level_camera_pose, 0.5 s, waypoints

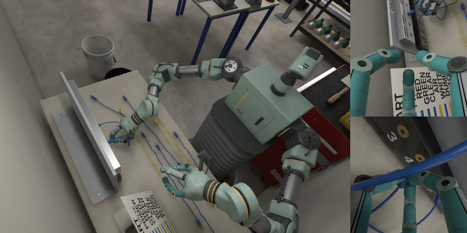R -113 929 442, -63 69 -35, -72 -37 59, 6, tips 0 -14 146, 6 4 144, -10 8 146. L 106 642 199, -67 59 44, 66 21 72, 25, tips 0 21 146, 18 -10 147, -18 -10 146. Base. Camera 1018, 17 83 54, 98 -20 0
R472732361437569465428463559006t500500500i500500500m500500500 L527660300433559544566521572025t500500500i500500500m500500500 B500500500

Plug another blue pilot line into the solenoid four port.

R470733360436568464428463558000t500503499i502501501m502496499 L527660300433559544566522572025i501499500
